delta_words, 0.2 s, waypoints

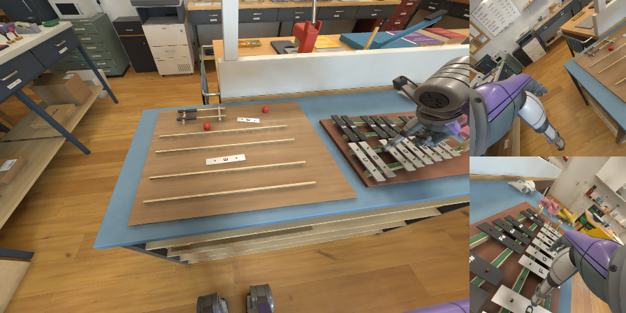R 490 336 305, 1 100 0, 99 -1 16, 69, tips 15 -11 123, 15 102 125, 6 44 74, -10 40 66. L -475 147 115, 0 100 0, 14 0 -99, 96, tips 15 12 123, 21 -106 124, 4 -106 125, -13 -107 122. Base. Head -8 52. Camera 410, 0 79 62, 100 0 0

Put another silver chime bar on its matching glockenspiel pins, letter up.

R left 34 up 6 away 6 ccw 10 close 19t500514501i500485501m500500500r500500500 L right 0
